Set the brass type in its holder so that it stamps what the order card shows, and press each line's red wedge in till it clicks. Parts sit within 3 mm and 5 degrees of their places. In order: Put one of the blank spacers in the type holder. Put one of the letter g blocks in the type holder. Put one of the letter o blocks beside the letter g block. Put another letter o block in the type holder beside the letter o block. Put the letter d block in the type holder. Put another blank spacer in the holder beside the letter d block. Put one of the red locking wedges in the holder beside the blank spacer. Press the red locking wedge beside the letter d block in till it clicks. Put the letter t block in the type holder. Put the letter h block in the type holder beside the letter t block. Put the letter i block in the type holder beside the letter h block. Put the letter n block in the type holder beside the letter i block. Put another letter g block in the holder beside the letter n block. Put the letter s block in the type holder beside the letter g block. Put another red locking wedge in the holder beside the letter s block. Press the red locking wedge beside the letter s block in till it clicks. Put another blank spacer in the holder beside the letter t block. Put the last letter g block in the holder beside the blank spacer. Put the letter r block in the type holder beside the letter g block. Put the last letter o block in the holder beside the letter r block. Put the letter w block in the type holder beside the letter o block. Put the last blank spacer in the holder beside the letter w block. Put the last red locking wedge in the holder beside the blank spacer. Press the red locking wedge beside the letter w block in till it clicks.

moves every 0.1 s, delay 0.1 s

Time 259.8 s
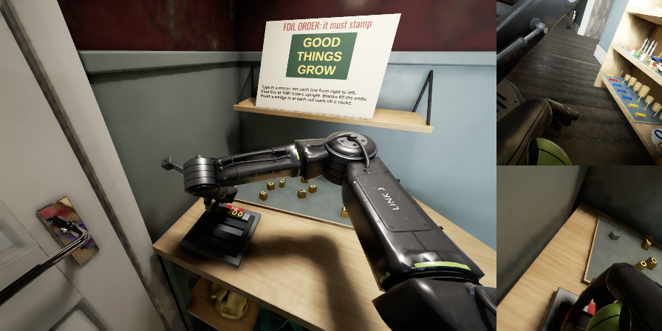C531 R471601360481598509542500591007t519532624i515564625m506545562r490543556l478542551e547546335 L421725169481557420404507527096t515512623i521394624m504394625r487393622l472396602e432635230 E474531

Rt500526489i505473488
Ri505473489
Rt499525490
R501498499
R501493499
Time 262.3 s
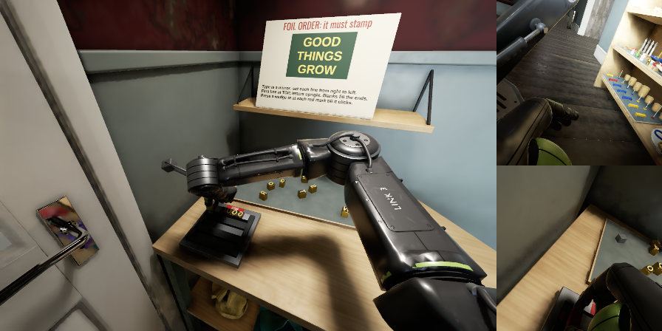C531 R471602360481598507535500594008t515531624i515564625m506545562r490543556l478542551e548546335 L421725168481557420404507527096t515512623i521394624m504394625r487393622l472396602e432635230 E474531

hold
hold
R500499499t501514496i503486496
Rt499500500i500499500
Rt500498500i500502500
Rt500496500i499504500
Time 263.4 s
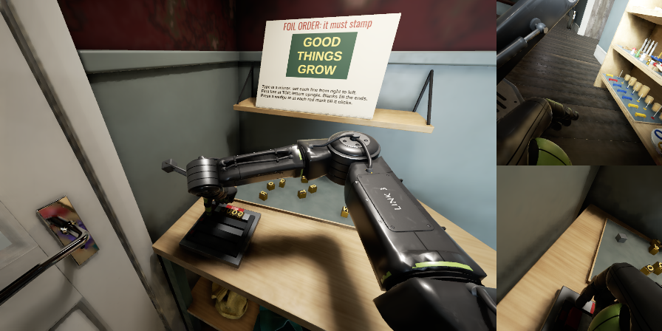C531 R471602360481598507535500594020t515523624i515571625m506544568r490542560l478541554e548546335 L421725169481557420404507527096t515512623i521394624m504394625r487393622l472396602e432635230 E474531

R500498500r500499504l500500503
Rm500499503r500500502l500500502
R501498499m500500502
R501496499r500500501
R501492499
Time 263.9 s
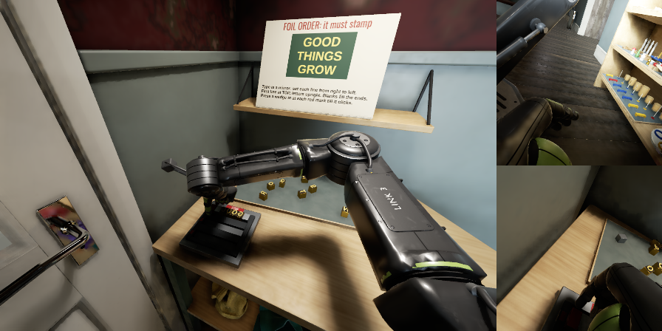C531 R471601360481598507535500594019t515523624i515571625m507543574r490540565l478539559e548546335 L421725169481557420404507527096t515512623i521394624m504394625r487393622l472396602e432635230 E474531

R501490500
R501490501
R501492501
hold
hold
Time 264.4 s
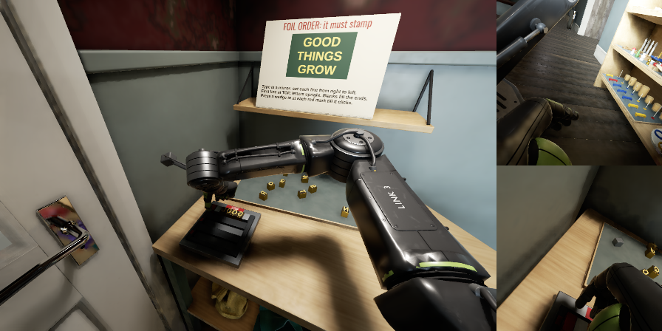C531 R471597361481598507535500594019t515523624i515571625m507544574r490540566l478539559e549544335 L421725169481557420404507527096t515512623i521394624m504394625r487393622l472396602e432635230 E474531

hold
R500500499t500511500i501489500
R500501499
R500502499t500511500i501488500
R500502500t500504499i500496499
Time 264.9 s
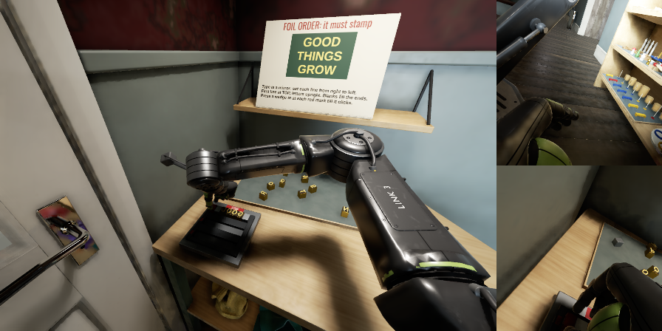C531 R471598361481598507535500593004t515533624i516560625m507544574r490540566l478539559e548544335 L421725169481557420404507527096t515512623i521394624m504394625r487393622l472396602e432635230 E474531

R500503500t501515495i502485495m500500498r500500498l501500499
R500504500t500502499i500497499m499500500r500500501l501500500
R500503499t501513495i502487495m500500498r500500499l500500499
R501502499t502522490i504478489m500500497r500500497l500500497
Rt503524488i505476487r500500497
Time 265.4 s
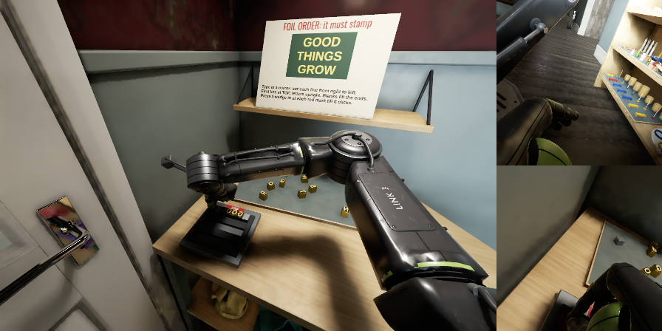C531 R471599361481598507535500594000t515541622i517551623m506544572r490540564l479539558e548545335 L421725169481557420404507527096t515512623i521394624m504394625r487393622l472396602e432635230 E474531

Rt503522489m500500497r500500497
Rt500494502i499507502m500500504r500500503l500500503
Rt500504500i500497499m500500502r500500502l500500502
R501499499t500487503i498513502m500499503l500500503
R501491499t499478502i498519502m500500501r500500502
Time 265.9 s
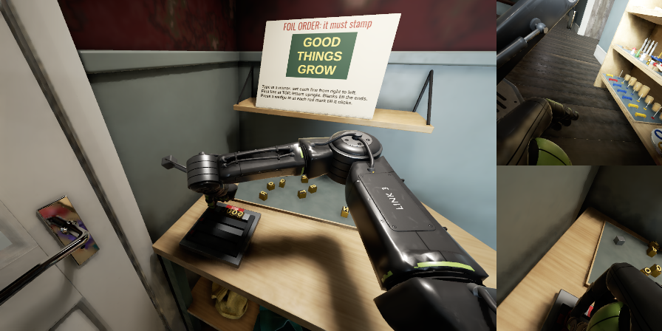C531 R471599361481598507535500594000t516541622i516554624m506544573r490540565l479539558e548545335 L421725169481557420404507527096t515512623i521394624m504394625r487393622l472396602e432635230 E474531

R504483501500502500500t499475502e502489498
R520481506500508499500t499486500m500500501e511488497
R540486510499515497500t500497500e521493497
R555491514497520496500t500502500e527497496
R562493516497523496500t500503500e531497494
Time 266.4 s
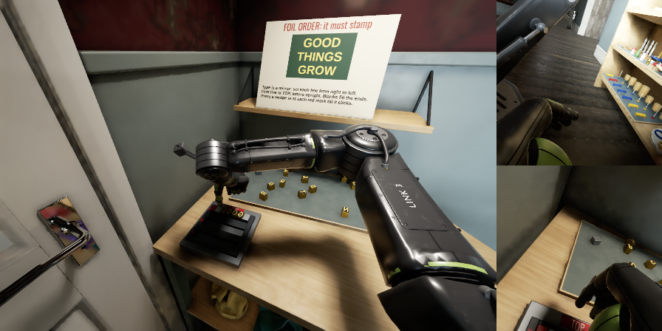C531 R486593365486599508553501585023t515520624i515572626m506543574r490540566l479539559e556542334 L421725168481556420404507527096t515512623i521394624m504394625r487393622l472396602e432635229 E474531

R564496517497525496500e529497493
R563498518496525495500e527490491
R563499518496525496500e524486489
R562500517496524496500e523492490
R557502515496522497500e519497492
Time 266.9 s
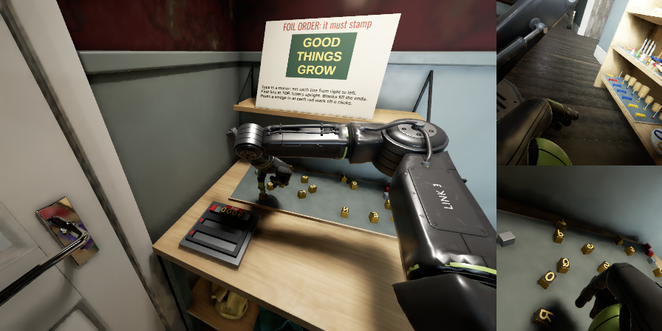C531 R521592374496600505585501553021t515522624i515572626m506543574r490540566l479539559e571538328 L421725169481557420404506527096t515512623i521394624m504394625r487393622l472396602e432635230 E474531

R550503514496520497500e515497493
R541505513497517498500e510501496
R533507511497514498500e507504498
R524508507498509499500
R515507504499506499500
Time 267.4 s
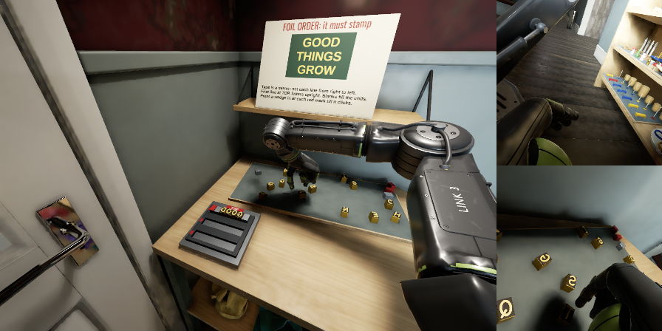C531 R542596380499600500597501526021t515522624i515572626m506543574r490540566l479539559e577539326 L420725168481556420404506527096t515512623i521394624m504394625r487393622l472396602e431635229 E474531

R507504501
hold
hold
R499499499
hold
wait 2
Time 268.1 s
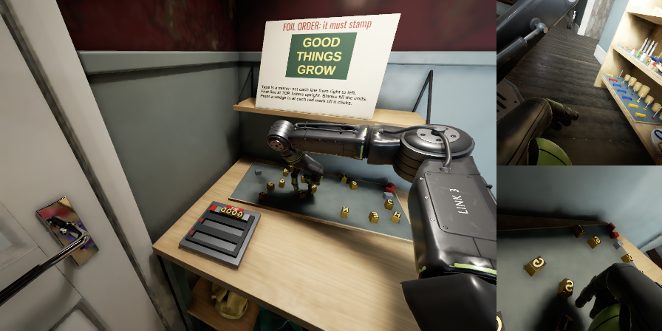C531 R544597381500600499597500524021t515522624i515572626m506543574r490540566l479539559e577540326 L420725168481556420404506527096t515512623i521394624m504394625r487393622l472396602e431635229 E474531

R498499499
hold
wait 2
R500507499
R501515499500501500500
R501515500
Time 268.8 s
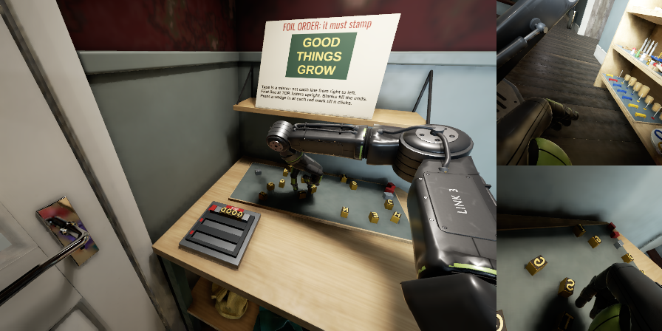C531 R544600381500600499597500524021t515522624i515572626m506543574r490540566l479539559e577541327 L420725169481557420404506527096t515512623i521394624m504394625r487393622l472396602e431635229 E474531

R501511500
R500505499
hold
hold
Rt500505500i500494500
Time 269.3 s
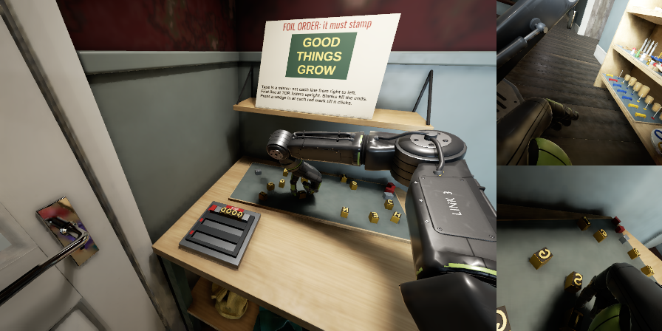C531 R544604381500600499597500523021t515522624i515572626m506543574r490540566l479539559e577542327 L420725168481556420404506527096t515512623i521394624m504394625r487393622l472396602e431635229 E474531

Rt500510500
Ri500494500
Rt500504500i500494500
Rt501505499i501491498m500500499r500500499
Rt502518493i503478492m500500497r500500497l500500498
Rt504530487i506469486l501500497
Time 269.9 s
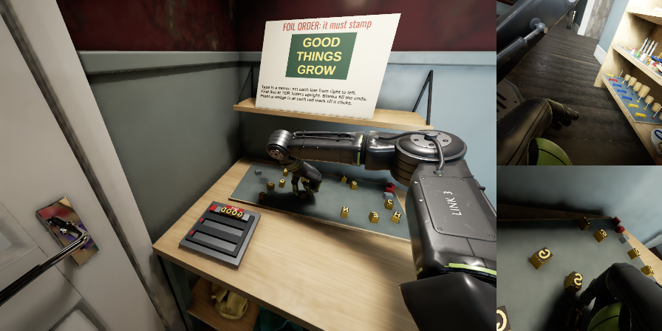C531 R544604381500600499597500523010t515529624i515564626m506543574r490540566l479539559e577542327 L420725168481556420404506527096t515512623i521394624m504394625r487393622l472396602e431635229 E474531

Rt503527489i505474489m500500497r500500497
Rt503527490m500500497r500500497l501501497
Rt503525491m500500497r500500497
Rt502524491i504476490m500500497r500500497l500500498
R499497499t502521493i504479492m500500497r500500497l500500498
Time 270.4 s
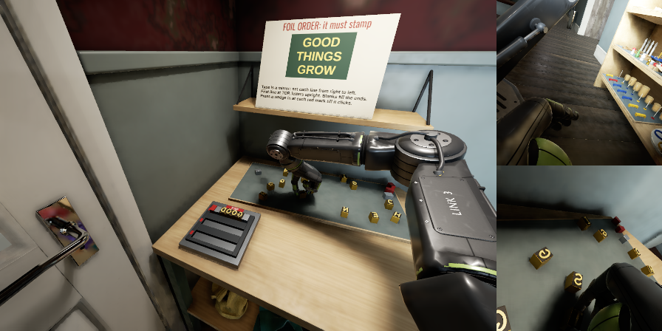C531 R544604381500600499597500523008t515530624i515563625m507544569r490540561l479540555e577542327 L420725168481556420404506527096t515512623i521394624m504394625r487393622l472396602e431635229 E474531

R499489499t502520493i504480493m500500497l500500498
R497480498500499500500t502519494i504481494m500500497r500501497l500501498
R489475491500494500500t501518494i502482494m500500497l500501498
R478474482500489500500e500486496
R470479476500485500500t502517495i501482494m500501498r499501499l500501499e497486497
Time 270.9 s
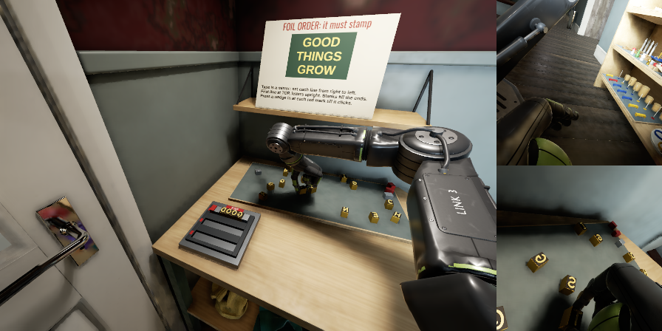C531 R541596378500600499596501529008t515530624i516564626m507544564r491541557l479541552e577538326 L420725168481556420404506527096t515512623i521394624m504394625r487393622l472396602e431635229 E474531

R464485473500482500500t503516495i503483494e494489499
R461491471500481500500e492491501
R461494471500480500500t502517495r500502499e487487501
R461498471500480500500t502518494e484483500
R462500471500481500500t502519494i503482494e482486501
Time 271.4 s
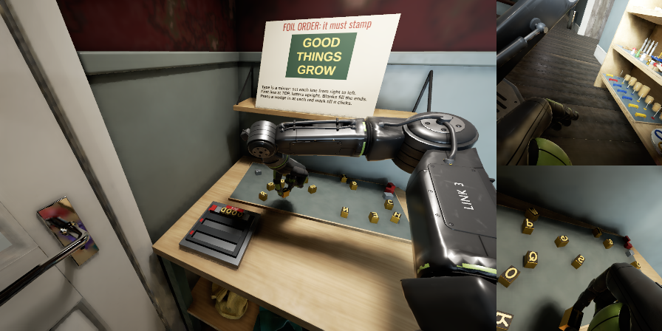C531 R521591364500600500581500559009t515530624i516563625m507545563r490542556l478542551e572531326 L420725168481556420404506527096t515512623i521394624m504394625r487393622l472396602e431635229 E474531

R462499471499481500500e482491503
R462499471499481501500e481493503
R462501471500481501500i502481493e479495504
R463502472500481500500e477495504
R468503476499483500500e479496503
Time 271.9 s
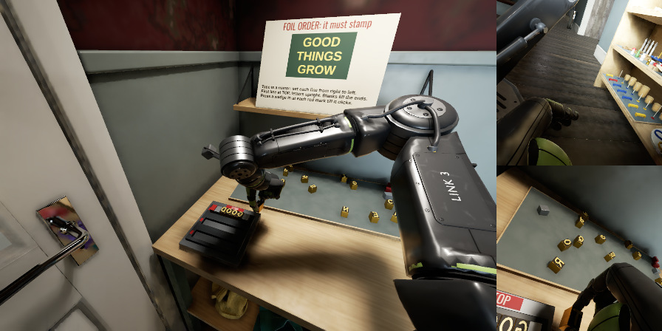C531 R501591349500600500555500584009t515530624i516563625m507545563r490543556l478542551e560527328 L421725169481557420404506527096t515512623i521394624m504394625r487393622l472396602e432635230 E474531

R475505480499486500500e483497502
R483505486500491501500
R489505490500494501500
R495503495
hold
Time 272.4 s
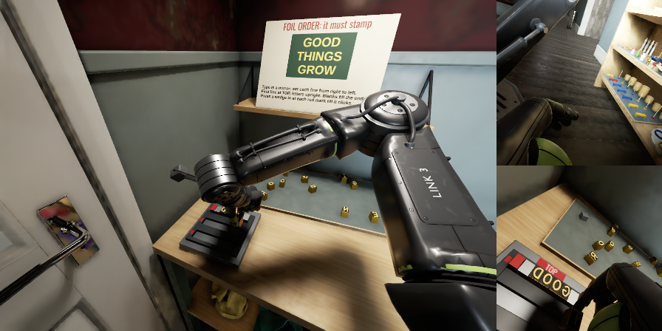C531 R490594340500600499537500593009t515530624i516563625m507545563r490543556l478542551e554527329 L421725169481557420404507527096t515512623i521394624m504394625r487393622l472396602e432635230 E474531

R500499500
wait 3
R501499500
hold
R501499500
hold
hold
R501506500
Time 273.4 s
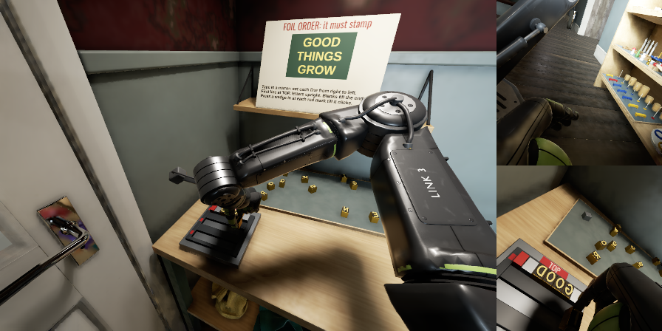C531 R490594340500600499537501593009t515530624i516563625m507545563r490543556l478542551e554527329 L421725169481557420404507527096t515512623i521394624m504394625r487393622l472396602e432635230 E474531

R501512500500501500500
R501513499
R500510499
R501508499
R502507499
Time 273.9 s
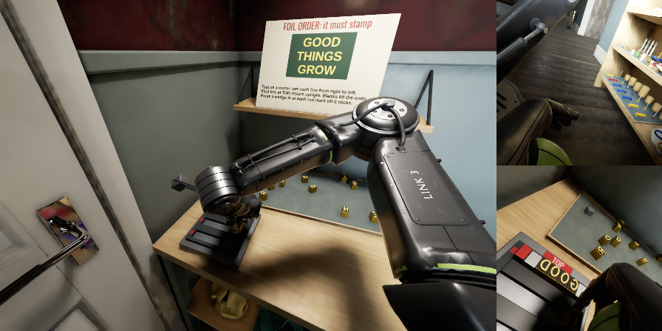C531 R490600340500600499538501593009t515530624i516563625m507545563r490543556l478542551e553530330 L421725169481557420404507527096t515512623i521394624m504394625r487393622l472396602e432635230 E474531

R503504499
R503502499
R502500499
R501500499
R500500499
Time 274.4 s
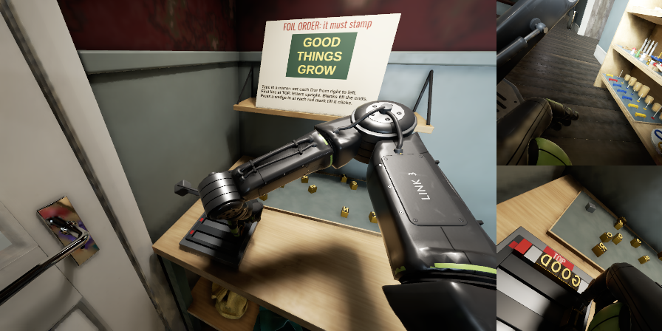C531 R492602340500600499538501592009t515530624i516563625m507545563r490543556l478542551e554531331 L421725169481557420404507527096t515512623i521394624m504394625r487393622l472396602e432635230 E474531

hold
hold
Rt501510497i501490497
R500499499t500499500i500499500
Rt500498500i500502500
R500496500t500496500i500504500
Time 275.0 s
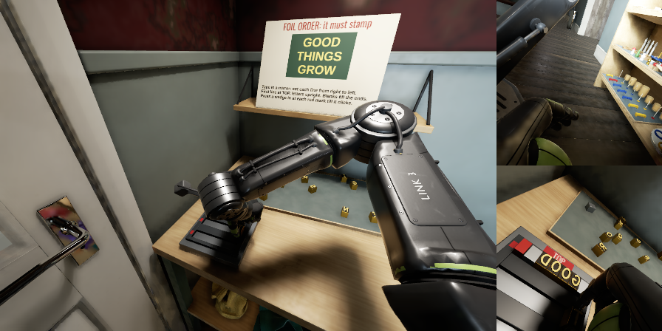C531 R492602340500600499538501592012t515528624i516565626m507545563r490543556l478542551e554531330 L421725169481557420404507527096t515512623i521394624m504394625r487393622l472396602e432635230 E474531

R501488500t500493500i500507500m500500502r500499502l500499501
R505480500500501500500i500507500m500499506r500497503l500500503
R520480503500503500500t500496500i500504500r500499505l500499503e522491492
R537484506500504500500m500500506r500499503l501498506e539494489
R553490507500505500500i499500500m499500506r500501505
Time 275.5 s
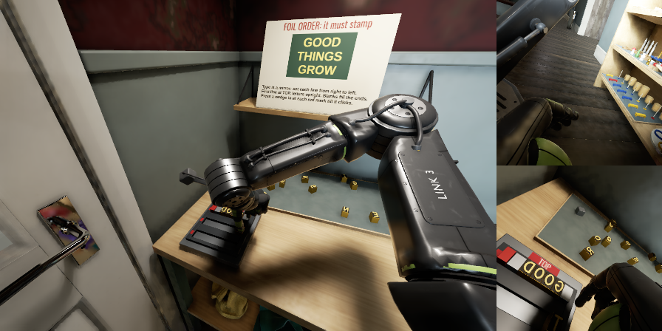C531 R500594341500600499541501591021t515522624i516572626m507544569r490541560l478540555e564528327 L421725169481557420404507527096t515512623i521394624m504394625r487393622l472396602e432635230 E474531

R562495506500506500500r500499505l500500503
R566498507500507500500l500500502
R567498509500507499500r500499503
R566498509500507499500m500500501
R566499508500507499500
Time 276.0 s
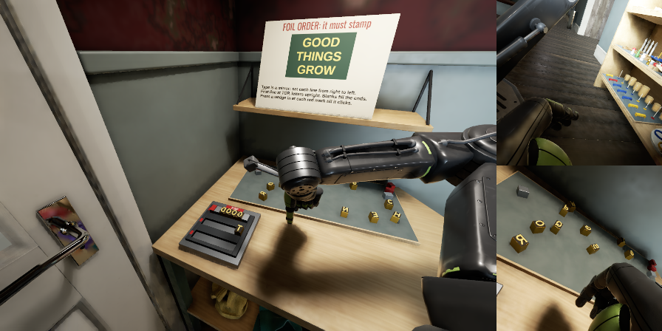C531 R534592346499600499552501586021t515522624i515573626m506543574r490540566l478539559e597541313 L420725169481556420404506527096t515512623i521394624m504394625r487393622l472396602e431635230 E474531

R566498507500507499500
R565498507500507499500
R565498508501508499500
R566499510501508499500e520544459
R564500510500507499500e514537463
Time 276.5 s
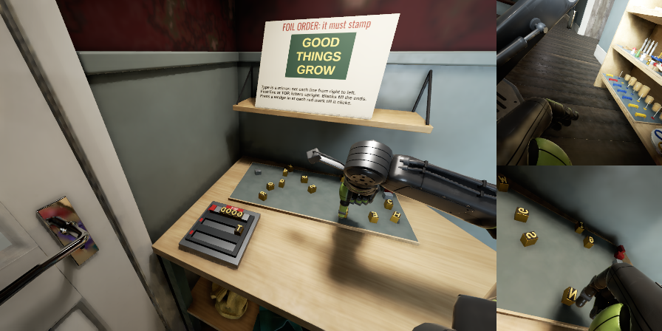C530 R570592350499600499563501578021t515522624i515573626m506543574r490540566l478539559e616565289 L420725169481557420404506527096t515512623i521394624m504394625r487393622l472396602e431635230 E474531

R562500509500507499500
R559501508500506499500
R553502507501506499500
R543503506501505499500
R533505505500504499500
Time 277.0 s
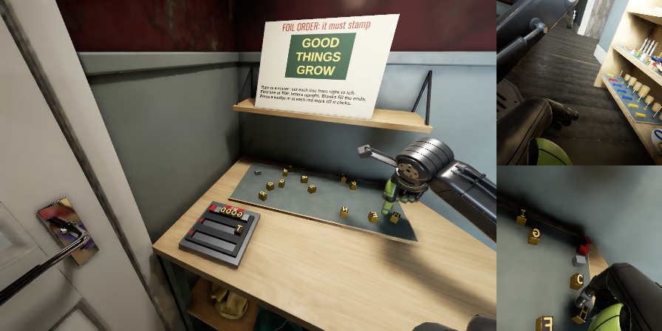C530 R600594353499600499571501571021t515522624i515573626m506543574r490540566l478539559e619576275 L420725169481557420404506527096t515512623i521394624m504394625r487393622l472396602e431635229 E474531

R523507504
R514508503501502499500e500507494
R506505502501501499500
hold
hold
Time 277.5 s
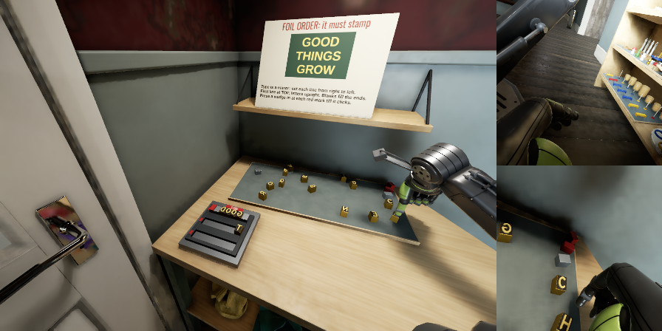C530 R607597354500600499573501569021t515522624i515573626m506543574r490540566l478539559e619578273 L420725169481557420404506527096t515512623i521394624m504394625r487393622l472396602e431635230 E474531

hold
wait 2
R497499501
hold
R498499501
hold
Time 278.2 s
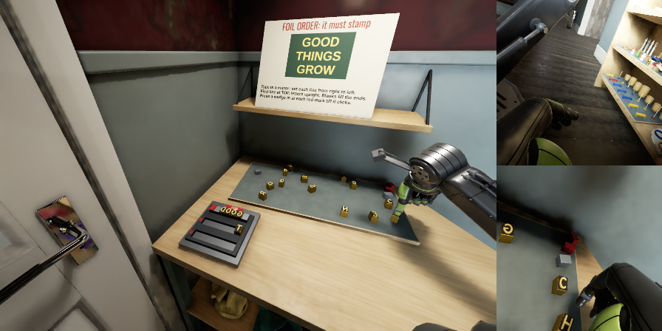C530 R607597355500600500573500569021t515522624i515573626m506543574r490540566l478539559e619578273 L420724169481557420404506527096t515512623i521394624m504394625r487393622l472396602e431635230 E474531

hold
R499506500
R499514500
R500514500
R499510500
hold
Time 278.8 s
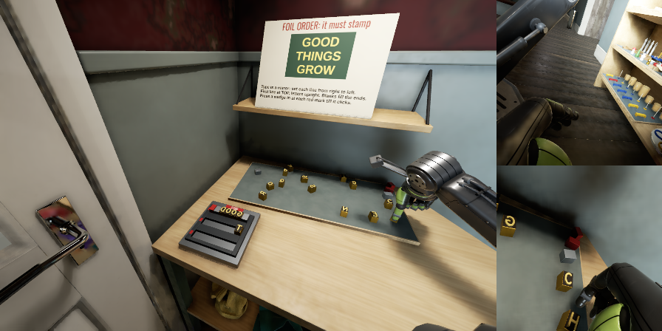C530 R607603354500600499573500569021t515522624i515573626m506543574r490540566l478539559e619579271 L420724169481557420404506527096t515512623i521394624m504394625r487393622l472396602e431635230 E474531

R499501500
hold
hold
Rt500505501i500494500
Rt500510501
Rt500509500i500494500
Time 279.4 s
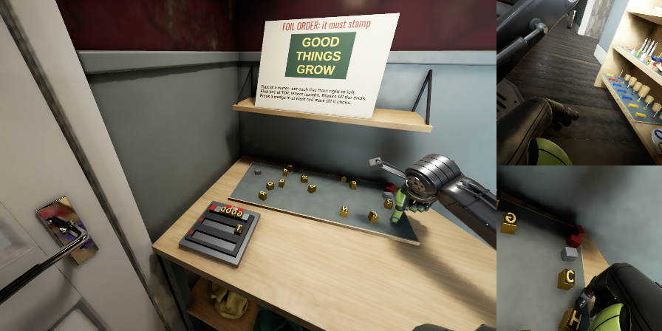C530 R607603354500600500573500569015t515526625i515569626m506543574r490540566l478539559e620579270 L420724169481557420404506527096t515512623i521394624m504394625r487393622l472396602e431635230 E474531

Ri500493500
Rt500505498i500493498r500500499
Rt501514495i502484495m500500498r500500498l501500499
Rt502524491i504477491m500500497r500500497l501500497
Rt503526490i505476490m500500497r500500497
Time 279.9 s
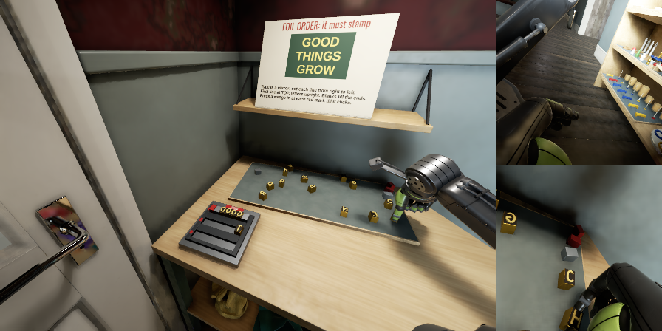C530 R607603354500600500573500569008t515531624i515564625m506544572r490540564l479539558e620579270 L420724169481557420404506527096t515512623i521394624m504394625r487393622l472396602e431635230 E474531

Rt503528489i505473489m500500497r500500497
Rm500500497r500500497l500500498
Rt505530488i502470487m500500497r500500497l500501498
R498497500t505528489i504472488m500500497r500500497l500501498
R498490500t505526490i505475490m500500497r500500497l500501498
